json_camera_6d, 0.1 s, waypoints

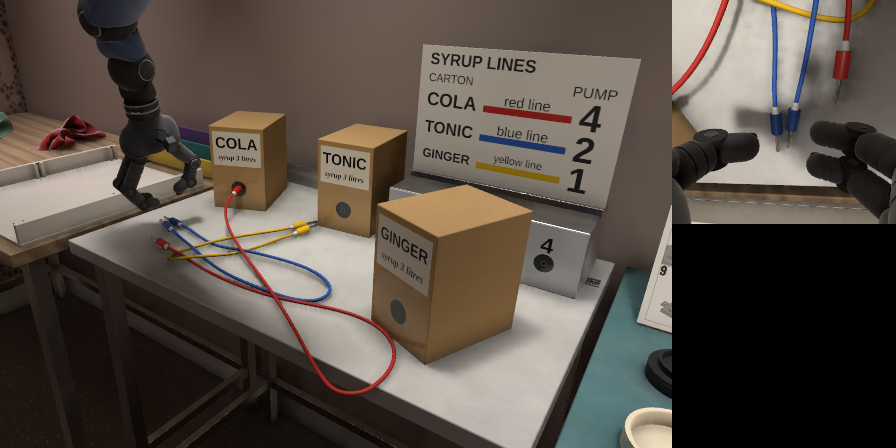R -343 -53 1042, 4 82 56, -72 41 -55, 40, tips 0 -32 158, 15 30 160, -15 31 160. Base. Camera 1295, 2 -92 -40
{"arm": {"position": [-0.343, -0.053, 1.042], "rotation": [0.688, 0.386, -0.615, -0.725, 0.413, -0.551], "gripper": 0.040, "thumb": [0.000, -0.032, 0.158], "index": [0.015, 0.030, 0.160], "middle": [-0.015, 0.031, 0.160]}, "base": [0.000, 0.000, 0.000]}

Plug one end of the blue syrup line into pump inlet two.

{"arm": {"position": [-0.343, -0.048, 1.044], "rotation": [0.681, 0.392, -0.619, -0.731, 0.409, -0.546], "gripper": 0.040, "thumb": [0.000, -0.033, 0.159], "index": [0.015, 0.031, 0.160], "middle": [-0.015, 0.031, 0.160]}, "base": [0.000, 0.000, 0.000]}
